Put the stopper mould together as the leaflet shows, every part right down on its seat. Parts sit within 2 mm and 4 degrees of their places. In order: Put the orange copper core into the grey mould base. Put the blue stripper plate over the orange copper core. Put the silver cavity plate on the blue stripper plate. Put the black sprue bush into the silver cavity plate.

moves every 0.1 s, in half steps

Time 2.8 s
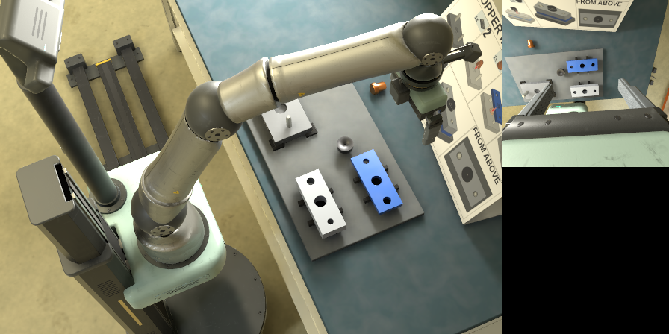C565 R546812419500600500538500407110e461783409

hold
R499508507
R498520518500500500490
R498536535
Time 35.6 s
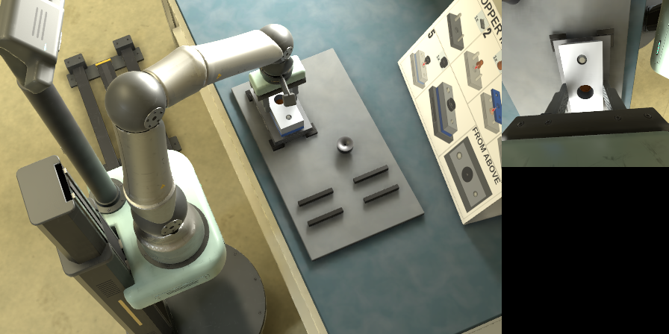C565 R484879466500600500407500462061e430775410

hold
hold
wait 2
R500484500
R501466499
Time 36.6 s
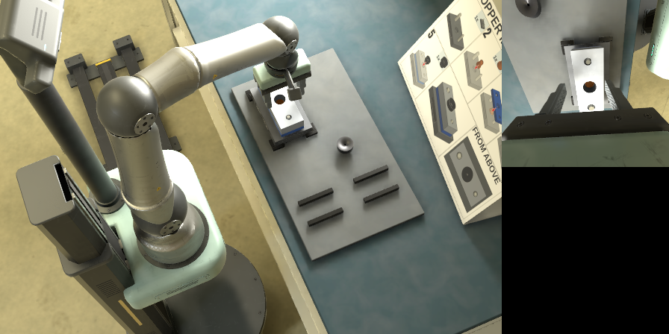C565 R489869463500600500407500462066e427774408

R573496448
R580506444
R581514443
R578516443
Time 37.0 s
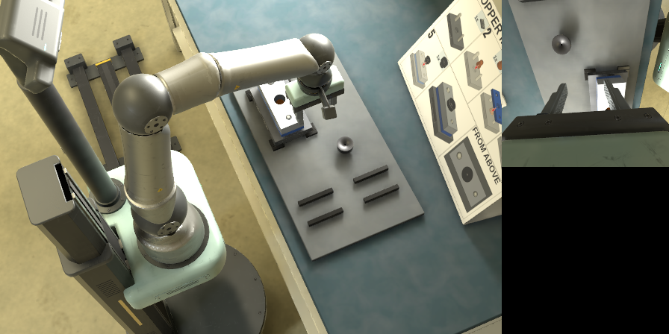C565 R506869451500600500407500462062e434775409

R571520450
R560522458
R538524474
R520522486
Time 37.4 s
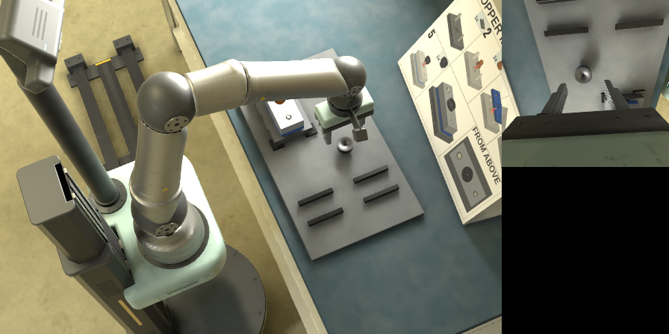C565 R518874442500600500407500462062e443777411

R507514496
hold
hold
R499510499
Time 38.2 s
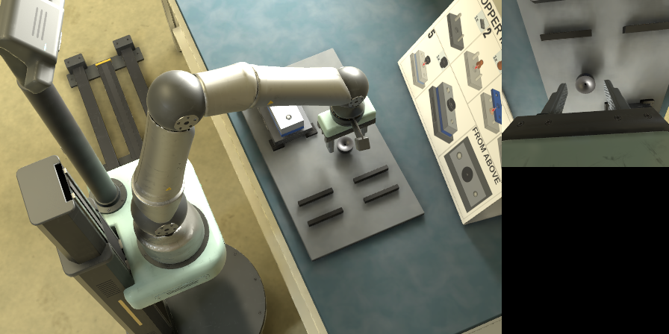C565 R519882441500600500407500462062e447778412

R500522500500500500486
R500514500
R500506500
hold
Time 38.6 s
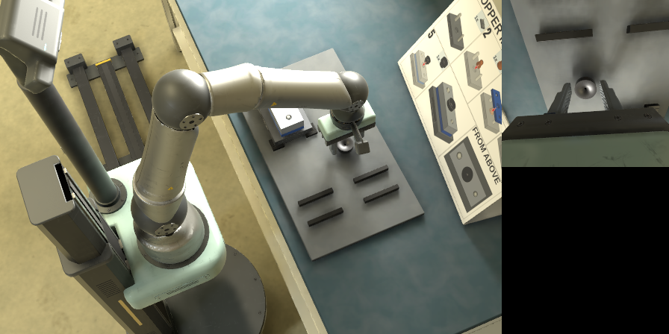C565 R519885441500600500407500462048e448779412

R500500500500500500476
hold
hold
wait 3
R499482501
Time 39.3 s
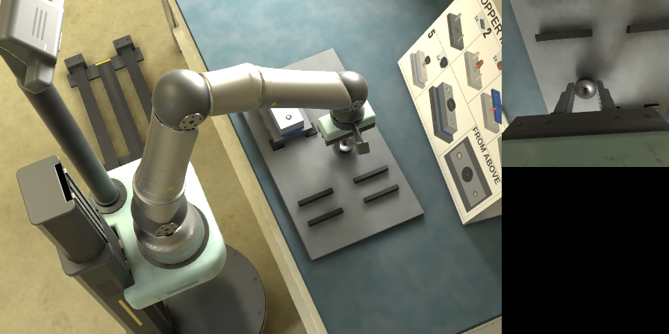C565 R519885441500600500407500462035e448779412

R497464503
R487446510
R472436520
R452436533
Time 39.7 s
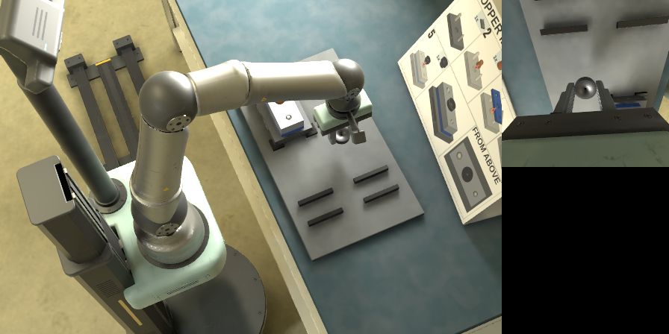C565 R516875443500600500407500462035e441777411

R437446545
R427458552
R423468556
R422476557
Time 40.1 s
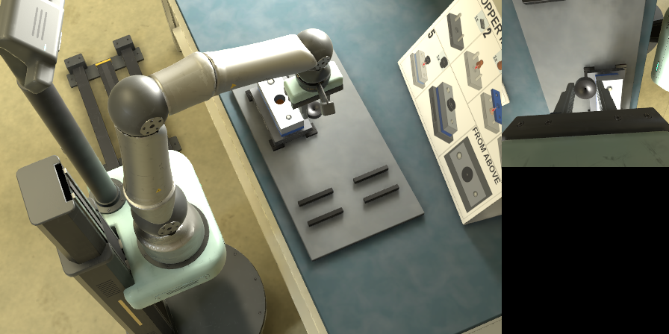C565 R501865454500600500407500462035e430775408

R423484556
R433496546
R449510536
R469520522
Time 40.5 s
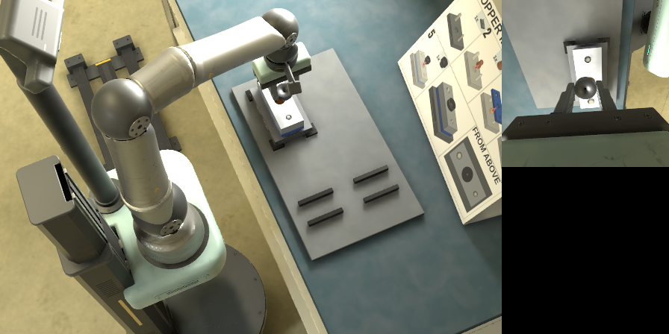C565 R486864465500600500407500462035e424774407

R486522511
R494514503
R499504501
hold
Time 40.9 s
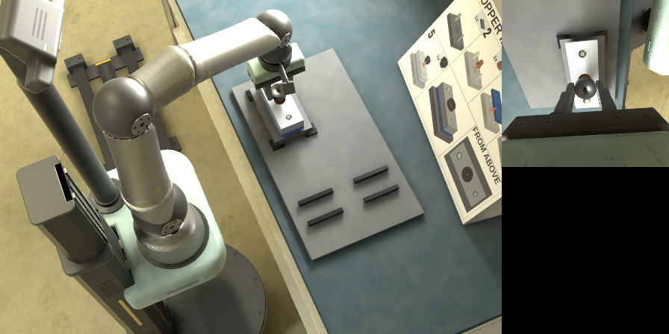C565 R484867466500600500407500462035e425774407

hold
R501502499
R501506499
R501508499
R500508500
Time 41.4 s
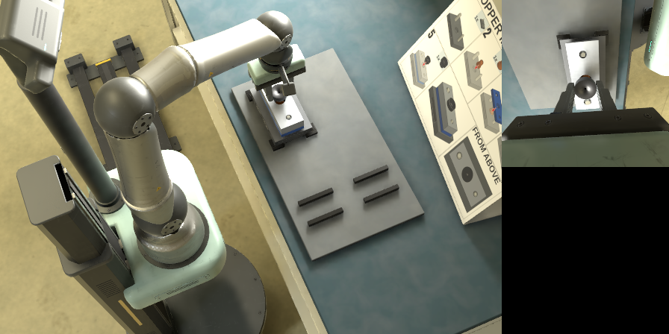C565 R485868466500600500407500462035e425774407

R500510500
R500510500
R500510500
R500508500
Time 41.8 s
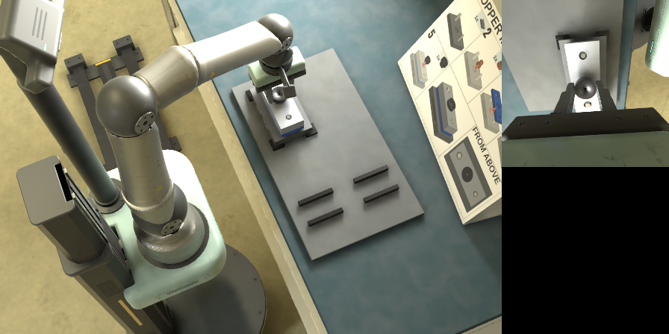C565 R485871466500600500407500462035e426774408

R500508500
R500510500
R500510500
R500508500
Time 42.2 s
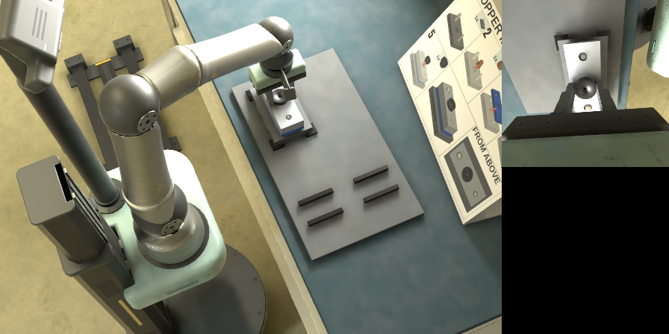C565 R485873466500600500407500462035e427775409

R500508500
R500510500
R500510500
R500500500
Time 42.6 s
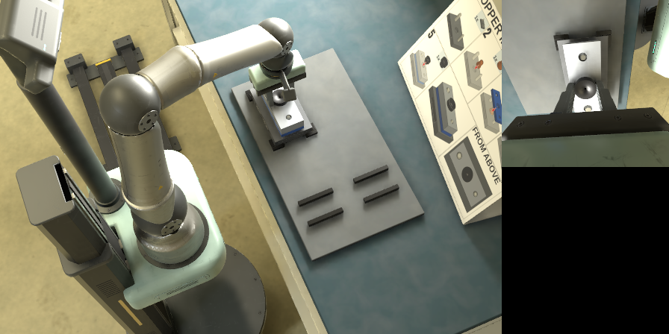C565 R485873466500600500407500462035e428774409

hold
hold
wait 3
R500500500500500500517
hold
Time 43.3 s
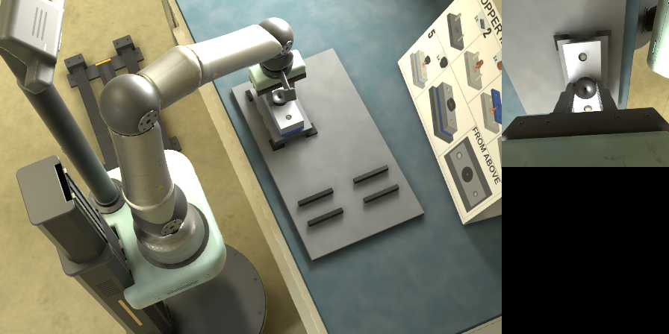C565 R485873466500600500407500462051e427775409

hold
hold
R500496500
R500484500
R500468500500500500513
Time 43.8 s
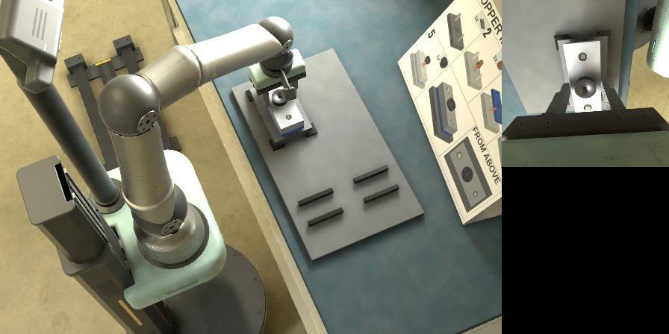C565 R485872466500600500407500462052e427774408

R500446500
R500428500500500500514
R500420500
R500426500
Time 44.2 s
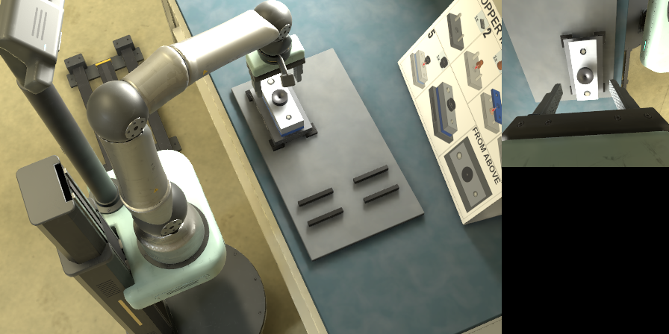C565 R484857466500600500407500462080e422774405

R500444500
R500462500
R501482501
R500496500
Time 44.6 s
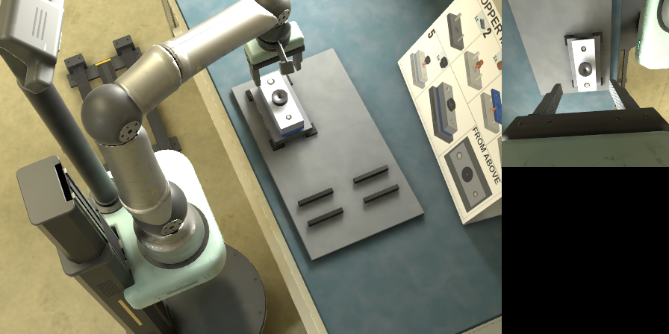C565 R484848466500600500407500462080e420774404

hold
hold
hold
hold
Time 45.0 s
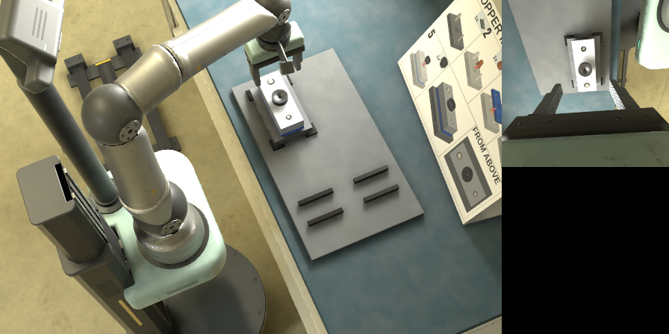C565 R484849466500600500407500462080e420774404

hold
hold
hold
hold
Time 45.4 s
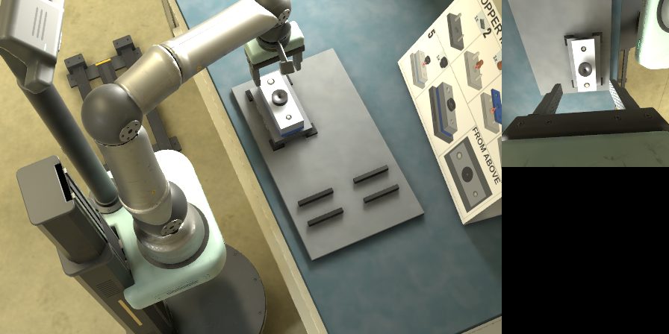C565 R484849466500600500407500462080e420774404

done
